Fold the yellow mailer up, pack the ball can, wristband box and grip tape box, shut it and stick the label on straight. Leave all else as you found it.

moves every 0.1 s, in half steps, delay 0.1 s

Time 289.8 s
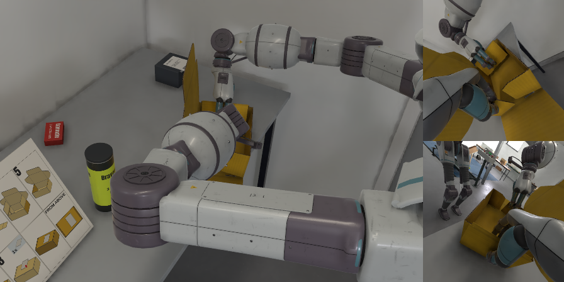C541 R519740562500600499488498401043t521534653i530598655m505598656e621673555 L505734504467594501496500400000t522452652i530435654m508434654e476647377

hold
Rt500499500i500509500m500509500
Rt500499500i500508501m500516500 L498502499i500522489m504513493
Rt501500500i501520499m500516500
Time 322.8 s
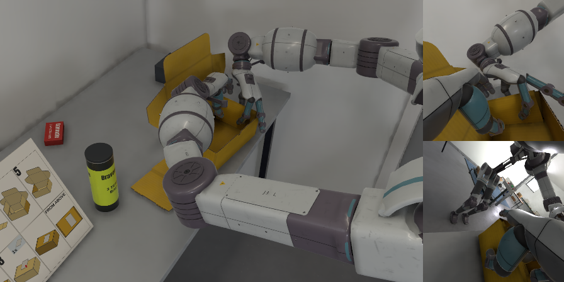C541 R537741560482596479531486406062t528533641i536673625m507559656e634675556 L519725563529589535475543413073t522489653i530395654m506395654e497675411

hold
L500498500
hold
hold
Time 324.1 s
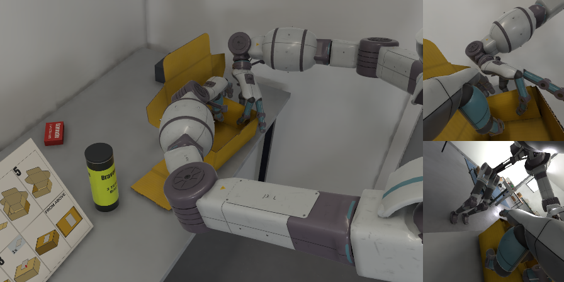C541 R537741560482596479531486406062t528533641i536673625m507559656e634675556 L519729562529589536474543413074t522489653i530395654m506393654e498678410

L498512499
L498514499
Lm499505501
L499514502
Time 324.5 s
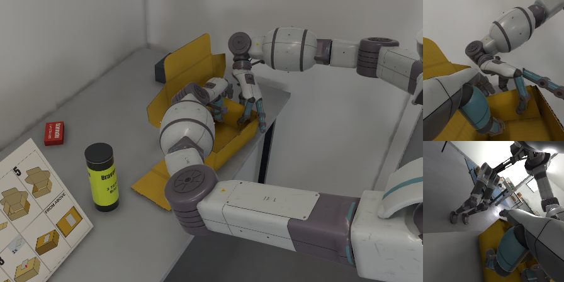C541 R537741560482596479531486406062t528533641i536673625m507559656e634675556 L519729562529589537474544414075t522489653i530395654m506392654e498680409

L499516502m499506501
Lm499507500
Rt500503498 Lm499508500
Rt500505496 Lm499509500
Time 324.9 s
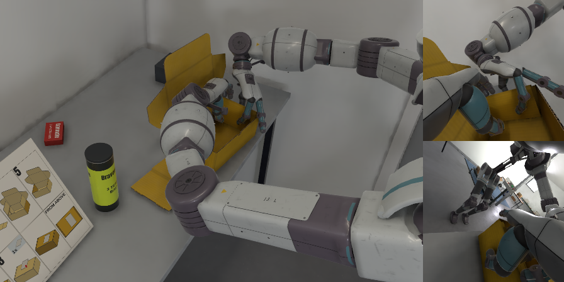C541 R537741560482596479531486406062t527533641i536673625m507559656e634675556 L519730562529588537474544414075t522489653i530395654m506391655e499680409

Rt500506495 Lm499509500
Lm499510500
hold
Lm499510500
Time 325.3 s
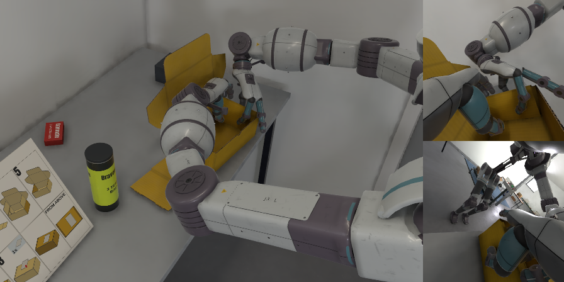C541 R537741560482596479531486406057t528538637i536673625m507559656e635675556 L520730562529588537474544414074t522489653i530395654m506393654e499680409

Rt499507508i498490510m499510501 L496514499m500511500
Ri497491509m498510501 L496516499
Ri497490509m498510500
Rt500504502i498486511m498510500 Lm500509500
Ri498486511m500507499 L498506499
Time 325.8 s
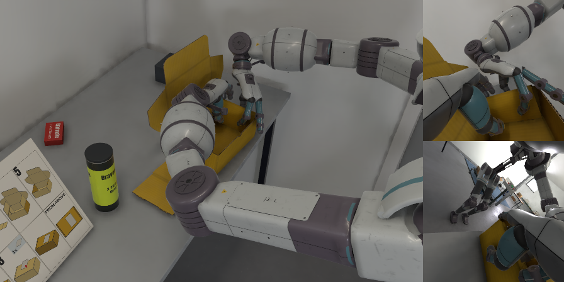C541 R537741559482596479531486406052t528544645i534664634m505569657e634675556 L519731562529589536474544414071t522489653i530395654m506399655e499681409

Rt500501500i498486509m500503498 L500504500m500500499
Rt500502501i498482509m501501498 L501508498m500498500
Rt500503502i498486507m500501498 L500508500m500497500
Rt500504503i499492504m500501499 L500508500m500496500
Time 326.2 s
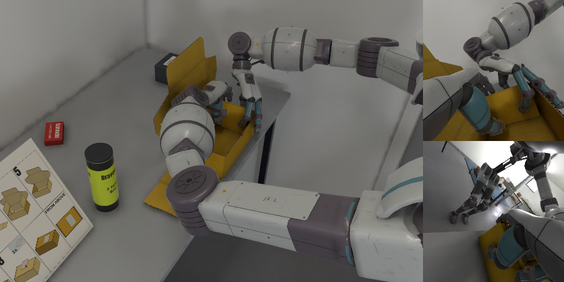C541 R537741560482596479531485406045t528546646i532646646m504576655e634675556 L519733562529589535474543413070t522489653i530395654m506402654e499681410

Rt500504503i500494503m500501500 L502508501m500495500
Ri501501500m500501499 L502508501m500495500
Rt499503501i502507497 L500508500
L498508499
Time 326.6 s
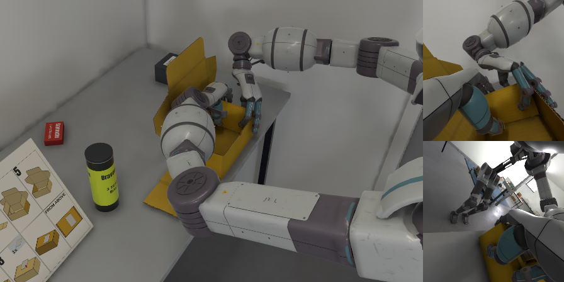C541 R537741560482596479531486406039t528548650i531637651m504578654e635674556 L519734562529589535475543413072t522489653i530395654m506397654e500682410

hold
Ri500506497
Ri499504498 L501500504499500504500
L503504510498502512500
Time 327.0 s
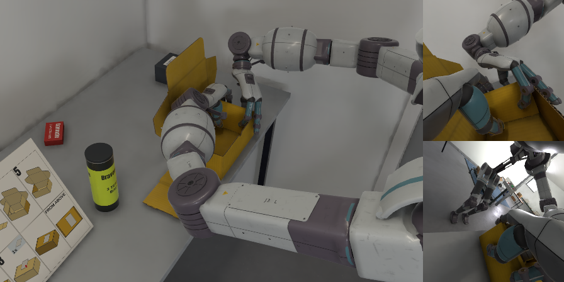C541 R537741560482596479531486406042t528550650i533645647m504579654e635674556 L519735562529589535475543413073t522489653i530395654m506395654e500682410

L503508514496502518500
Rt499502500 L503512516492502521500
Rt499503501 L501508515494502521500
L503508516495504519500
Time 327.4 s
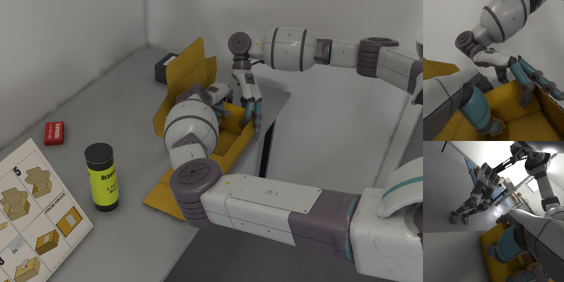C541 R537741560482596479531486406043t528550650i532648645m504579654e635674556 L519737564519593532469537412073t522489653i530395654m506395654e500677414

L501508515495504519500e504462529
L503508516494502521500
L502506513496502518500e509478522
hold
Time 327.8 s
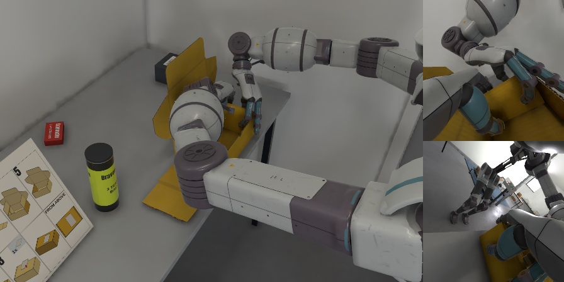C541 R537741560482596479531486406042t528551652i532648645m504580654e635675556 L519739568506596528462528412073t522489653i530395654m506395654e501670420

hold
hold
hold
hold
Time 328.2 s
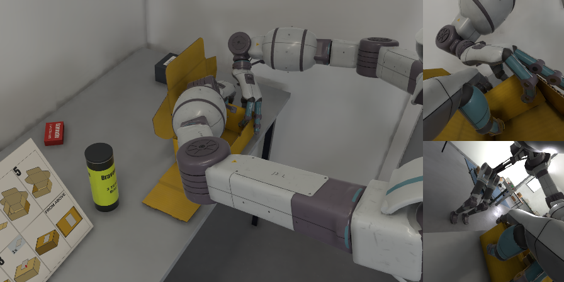C541 R537741560482596479531486406042t528552652i532648645m504580654e635674556 L519739568502596527460526412073t522489653i530395654m506395654e502669421

Lt500498500i500502500m500501500
Lt500494500i500505500m500505500
Li500505500
Lt500495500i500505500m500505500
Lt500496500i500505500m500505500
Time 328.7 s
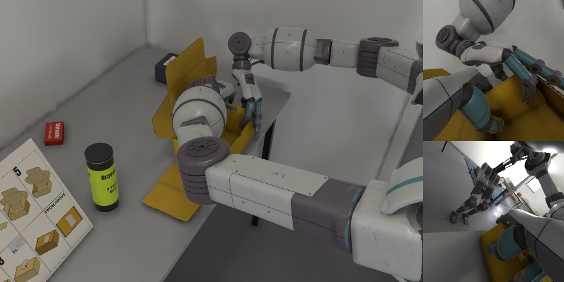C541 R537741560482596479531486406042t528552652i532648645m504580654e635674556 L519739568502596527460526412064t522484653i530400654m506399654e502669421

Lt500496500i500505500m500505500
Li500505500m500505500
Lt499496500i500505500m500505500
Li500505500m500505500
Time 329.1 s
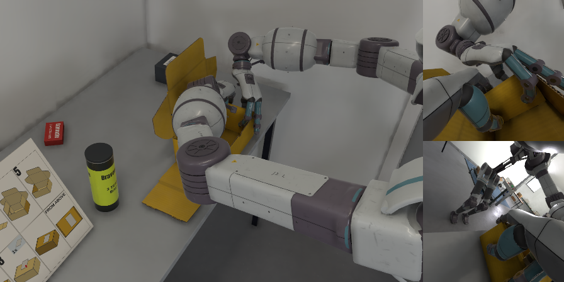C541 R537741560482596479531486406042t528552652i532648645m504580654e635674556 L519739568502596527460526412054t522480653i530406654m506405654e502669421

Lt500496500i500505500m500505500
Lt500496500i500504500m500505500
Lt500496500i500505500m500505500
Lt500496500i500504500m500505500
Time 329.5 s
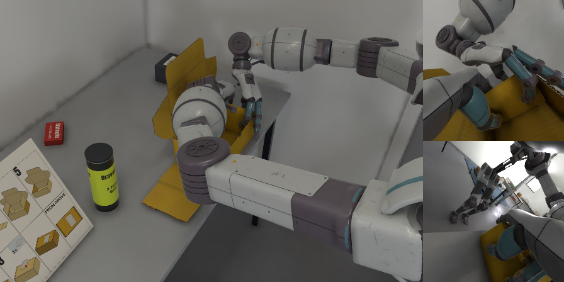C541 R537741560482596479531486406042t528552652i532648645m504580654e635674556 L519739568502596527460526412043t521475653i530412654m506412654e502669421

Lt500496500i500504500m500505500
Lt500496500i500504500m500505500
Lt500496500i500504500m500505500
Lt499500500i500504500m500505500
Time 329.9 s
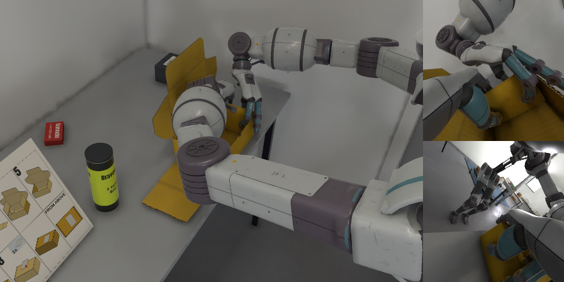C541 R537741560482596479531486406042t528552652i532648645m504580654e635674556 L519739568502596527460526412034t522472653i529417654m506418654e502669421

Lt500501500i500505500m500505500
Rt499502500i501499500m500500499 Li500505500m500505500
Rt499503501m500501499 Li500505500m500505500
Rt499504501 Li500505500m500505500
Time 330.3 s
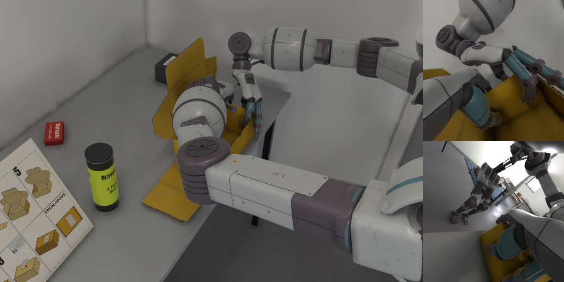C541 R537741560482596479531486406041t528552652i532647646m504580653e635674556 L519739568502596527460526412028t521472653i529423655m506424655e502669421

Rt499504501i500501500 Li500505500m500505500
Li500505500m500505500
Ri499500500 Li500505500m500505500
Li500505500m500505500
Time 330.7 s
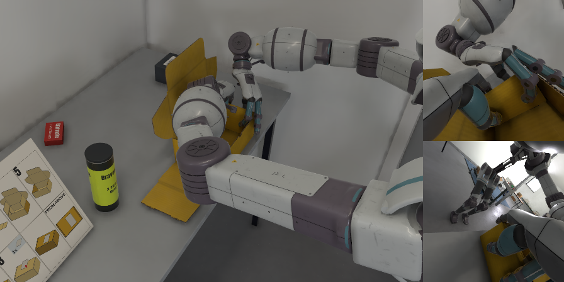C541 R537741560482596479531486406041t528554654i533649645m504581653e635674556 L519739568502596527460526412023t521473653i529429655m506430655e502669421

Li500505500m500505500
Ri500502499 Lt500494499i500501499m500501499
R500502500499500502500i500508495 Lt501488498i500504498m500502498
Lt501482497i500507497m500503498
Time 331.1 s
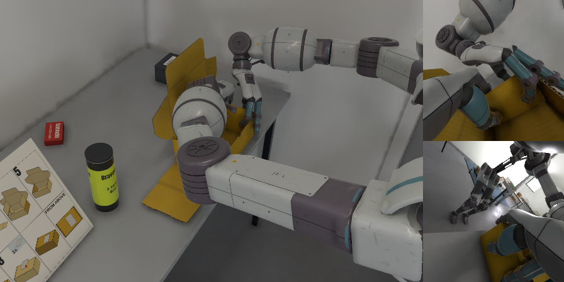C541 R537741560482596479531486406039t527554654i532647646m504581653e635674556 L519739568502596527460526412017t521471653i529434654m506434655e502669422

Ri501508495m500501500 Lt501483497i500508497m501505498
R498500499500500500500i501503498m500501499 Lt501486497i500508497m501507497
Ri500498502 Lt501487497i500508497m501508497
R500500500i499494504 L500500500
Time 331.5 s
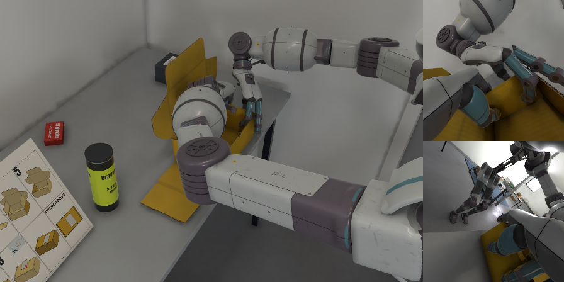C541 R537741560481596479531485406041t527556653i533654642m504581652e635675556 L519739568502596527460526412006t522463653i530438652m506436654e502670421

Rm500501500 Lt500486497
Rm500502500 Lt500485496i499507498m500507498
Ri500497501m500503499
Ri500497501
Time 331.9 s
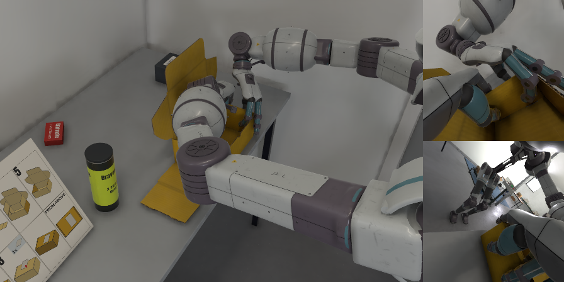C541 R537741560481596479531486406039t527556653i532648645m504582652e635675556 L519739568502596527460526412006t522463653i530439653m506437654e502670421

R500496500
R498478499i500501500
R500500500 L500500500
Ri500502499
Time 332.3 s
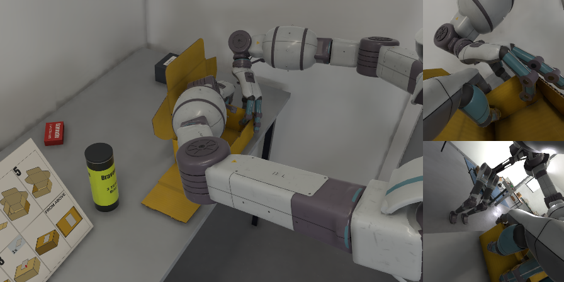C541 R536739560481596479531486406039t527556653i532647646m504584651e635674556 L519739568502596527460526412005t522464653i529439653m506437655e502669421

hold
hold
Ri500505497
R500502500i500508495
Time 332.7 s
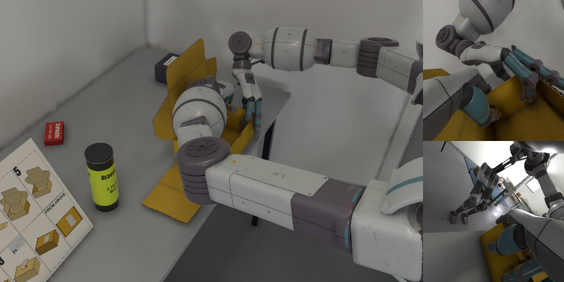C541 R537741560481596479531485406039t527556653i532647645m504583651e635675556 L519739568502596527460526412005t522464653i529439653m506437655e502669421

R498482499
R498458499
R498440499i499496503
R498438499i500494504
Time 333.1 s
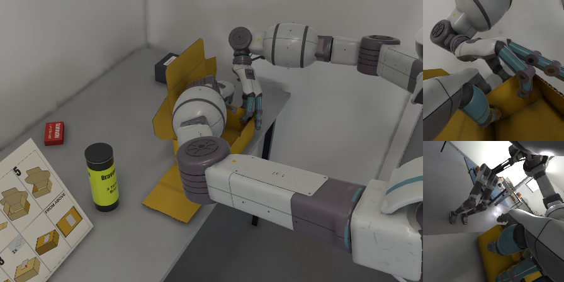C541 R536735560481596479531486406043t527556653i532655641m504584651e635673557 L519739568502596527460526412005t522464653i529439653m506437655e502669421

R500510500i500494504
hold
L499502502
hold
